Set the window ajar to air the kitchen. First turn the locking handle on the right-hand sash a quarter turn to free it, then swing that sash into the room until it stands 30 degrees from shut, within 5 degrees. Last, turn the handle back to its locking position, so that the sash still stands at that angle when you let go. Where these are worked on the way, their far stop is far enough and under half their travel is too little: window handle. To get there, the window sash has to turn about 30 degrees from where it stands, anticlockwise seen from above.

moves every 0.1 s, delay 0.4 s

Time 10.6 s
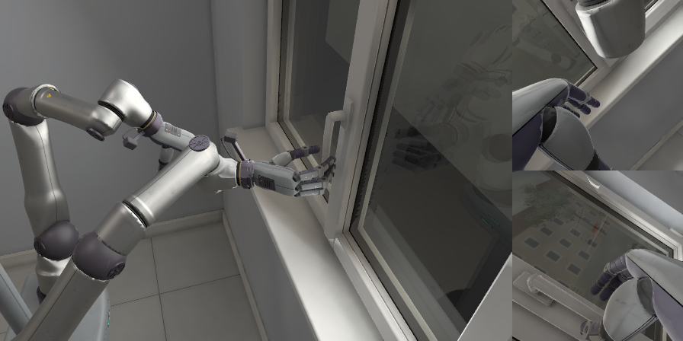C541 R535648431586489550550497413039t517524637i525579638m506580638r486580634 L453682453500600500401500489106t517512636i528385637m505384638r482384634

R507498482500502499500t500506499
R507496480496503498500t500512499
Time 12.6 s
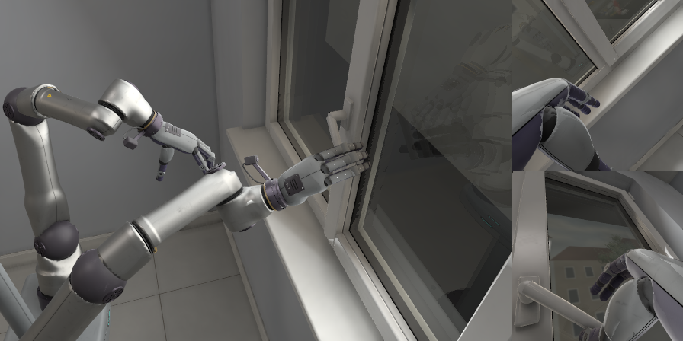C541 R545633413588499547527419448048t514515637i525579638m506580638r486580634 L453682453500600500401500489106t517512636i528385637m505384638r482384634

R496466492484501489500t504536490
R495468494486500490500t504535491
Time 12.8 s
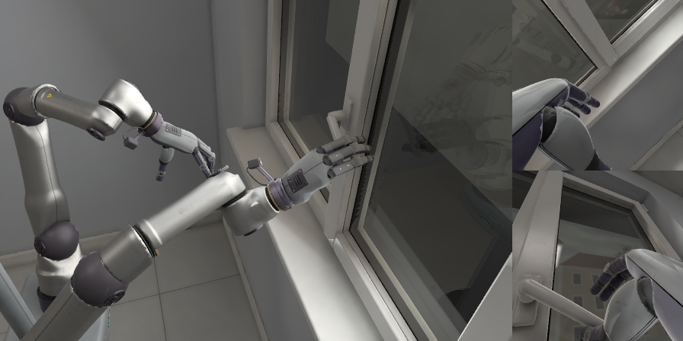C541 R546629413588500547522411459045t514518636i525579638m506580638r486580634 L453682453500600500401500489106t517512636i528385637m506384638r482384634

R494470495488500492500t505534491
R492472496491500493500t505533492
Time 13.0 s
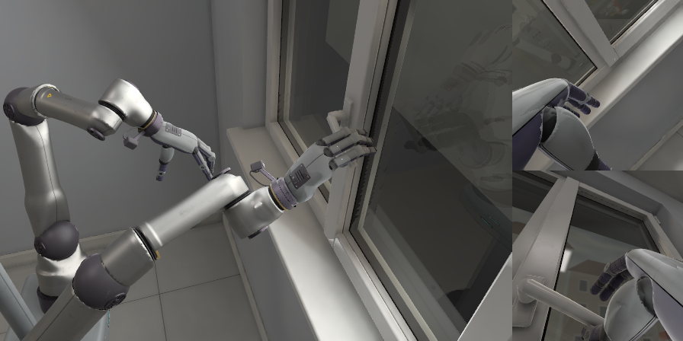C541 R547626412589500546516406470043t514520636i525579638m506580638r486580634 L453682453500600500401500489106t517512636i528385637m506384638r482384634

R491475496494500494500t505532493
R492479496497500496500t505531493
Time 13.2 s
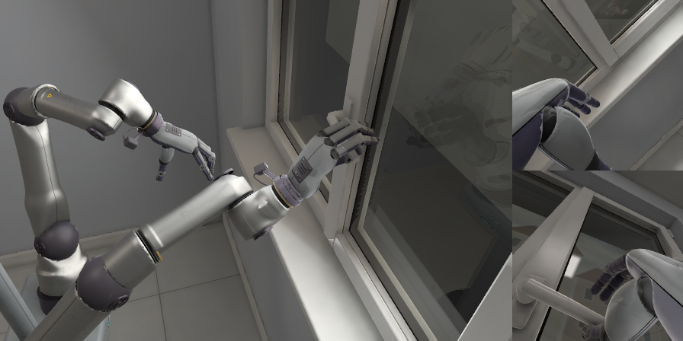C541 R547622412589500546509402483042t513521636i525579638m505580638r486580634 L453682453500600500401500489106t517512636i528385637m506384638r482384634

Rt505532493
hold
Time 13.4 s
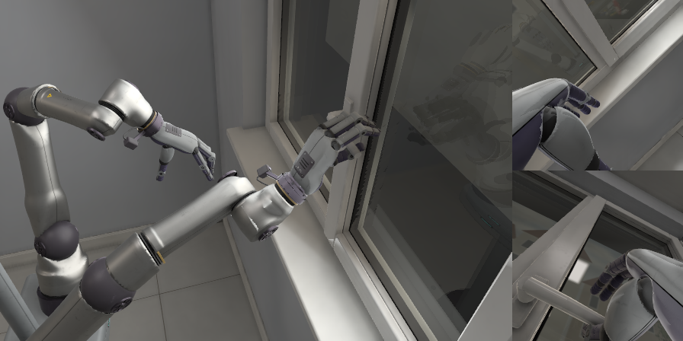C541 R547620413589501546506401491041t514521635i525579638m505580638r486580634 L454682453500600500401500489106t517512636i528385637m506384638r482384634

hold
hold
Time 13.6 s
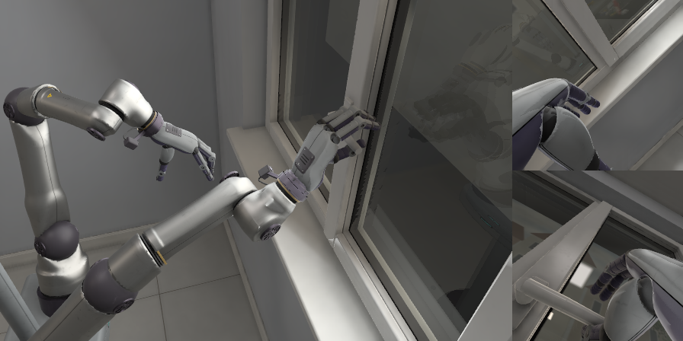C541 R547618413589500546502400497042t514521636i525579638m505580638r486580634 L454682453500600500401500489106t517512636i528385637m505384638r482384634

hold
hold
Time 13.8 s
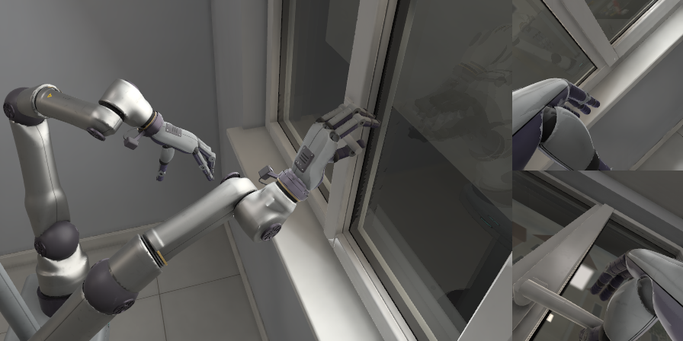C541 R547617413589500546500400499047t515516636i525579638m505580638r486580634 L454682453500600500401500489106t517512636i528385637m506384638r482384634

hold
hold
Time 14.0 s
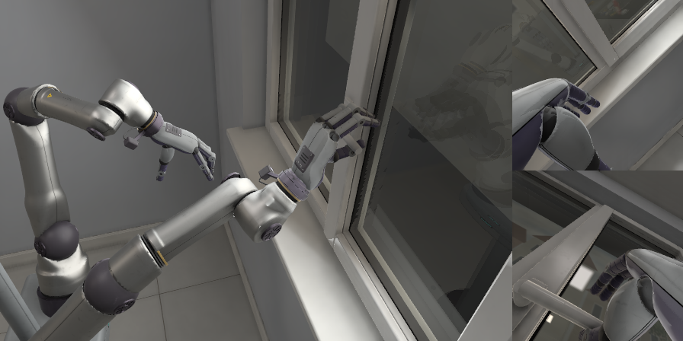C541 R547617413589499546499400499048t515514636i525579638m506580638r486580634 L454682453500600500401500489106t517512636i528385637m506384638r482384634

hold
Rt505538493
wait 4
Rt505540492
hold
Rt505541492
hold
hold
Rt505541491
hold
hold
R491489495500499500500
R487494494500498501500t505541492
R480496491499496502500
R474495488499493503500t505537492 L499500500
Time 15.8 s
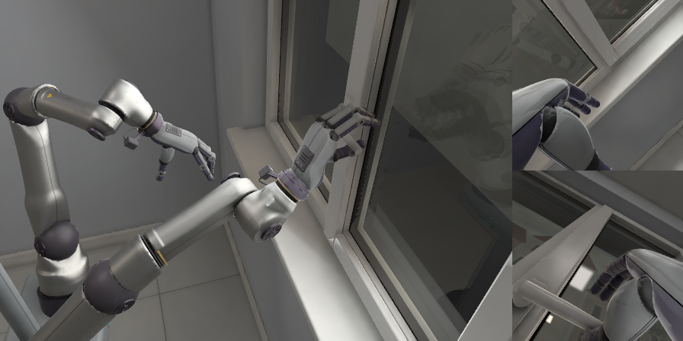C541 R547617413589499546499400499049t515514637i525579638m505580638r486580634 L454682453500600500401500489106t517512636i528385637m506384638r482384634

R469493484499491503500
R465493481498489503500t506532492
